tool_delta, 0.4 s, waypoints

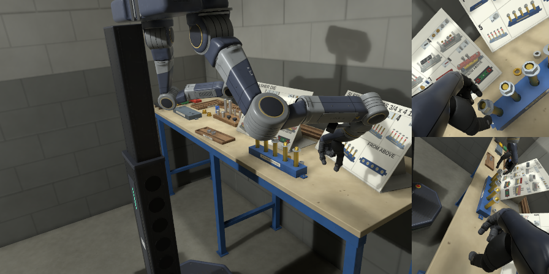R 364 451 856, 0 100 0, -36 0 93, 23, tips 16 20 124, 15 73 125, 7 43 74, -10 41 66, -21 39 60. L 200 468 1287, 1 100 -1, -94 1 -34, 26, tips 15 -19 124, 15 -75 126, 6 -44 74, -10 -40 66, -22 -39 60. Base. Camera 595, -3 35 93, 100 8 0

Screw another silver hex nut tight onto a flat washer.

R499499501500500500499t500500500i500500500m500500500r500500500l500500500 L499501502499498462492t501493499i501508499m501500499r501500499l501500499 B500500500
